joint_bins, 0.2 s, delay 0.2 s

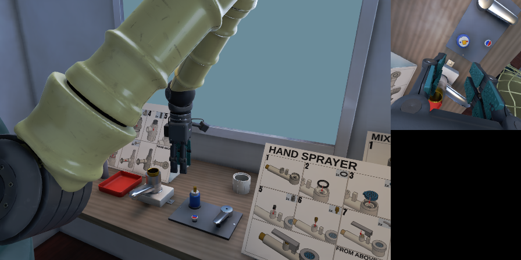R joints 154 36 9 128 -59 -43 -47, 563 -312 155, 0 1 -100, -100 1 0, 46. Torso joints 630. Base. Camera -213 -502 556, 93 17 -34, 18 -98 1

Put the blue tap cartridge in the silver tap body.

128 133 123 127 125 129 122 105 128 128 128 128
